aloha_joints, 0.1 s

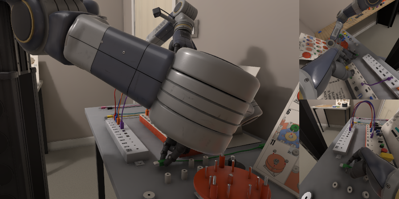R joints 40 71 -105 85 122 -80 -52, 308 -90 26, -57 -13 -81, -21 98 -1, 2, tips 15 34 124, 16 57 125, 6 44 66, -10 40 59, -21 40 53. L joints 43 79 -61 102 115 -93 -17, 349 81 246, -31 -1 -95, -6 100 0, 13, tips 15 -27 124, 15 -67 125, 7 -43 74, -10 -40 66, -22 -39 60. Torso joints 516. Base. Camera 210 -639 316, 10 97 -22, 100 -10 0
[0.742, 1.370, -1.069, 1.774, 2.011, -1.628, -0.292, 0.13, 0.015, -0.027, 0.124, 0.015, -0.067, 0.125, 0.007, -0.043, 0.074, -0.010, -0.040, 0.066, -0.022, -0.039, 0.060, 0.694, 1.234, -1.830, 1.475, 2.126, -1.391, -0.904, 0.02, 0.015, 0.034, 0.124, 0.016, 0.057, 0.125, 0.006, 0.044, 0.066, -0.010, 0.040, 0.059, -0.021, 0.040, 0.053, 0.516, 0.000, 0.000, 0.000]

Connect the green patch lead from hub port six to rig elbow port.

[0.742, 1.370, -1.070, 1.775, 2.011, -1.628, -0.292, 0.13, 0.015, -0.027, 0.124, 0.015, -0.067, 0.125, 0.006, -0.043, 0.074, -0.010, -0.040, 0.066, -0.021, -0.039, 0.059, 0.692, 1.274, -1.776, 1.501, 2.161, -1.427, -0.849, 0.00, 0.017, 0.052, 0.118, 0.019, 0.041, 0.118, 0.006, 0.044, 0.063, -0.010, 0.041, 0.057, -0.021, 0.041, 0.051, 0.516, 0.000, 0.000, 0.000]
